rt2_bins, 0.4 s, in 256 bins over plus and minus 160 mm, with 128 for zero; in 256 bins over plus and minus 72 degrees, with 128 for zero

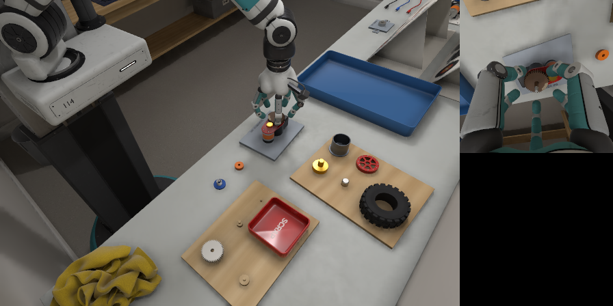R 507 347 96, 0 0 -100, -95 -31 0, 66, tips 0 -41 147, 39 -13 147, 24 33 147, -24 33 147, -39 -13 147. Camera 849 -212 680, -46 46 -76, 78 62 -9

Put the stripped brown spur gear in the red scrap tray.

0 128 128 114 128 128 128 149 128 128 128 128 128 128 128 128 128 128 128 128 128 128 128
